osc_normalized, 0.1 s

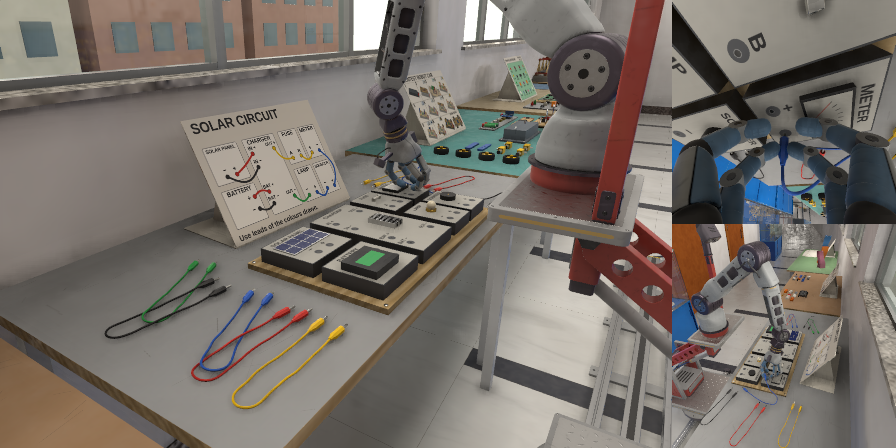R 635 -164 61, -18 -37 -91, 94 -32 -5, 23, tips 18 -20 130, 18 19 130, -18 10 144, -18 -12 145. Base. Camera 128 991 451, 51 -78 -37, -84 -54 -1

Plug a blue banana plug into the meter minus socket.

[0.000, 0.000, -0.005, 0.000, 0.000, 0.000, 0.63, 0.000, 0.000, 0.000, 0.000, 0.000, 0.000, 0.000, 0.000, 0.000, 0.000, 0.000, 0.000, 0.000, 0.000, 0.000]
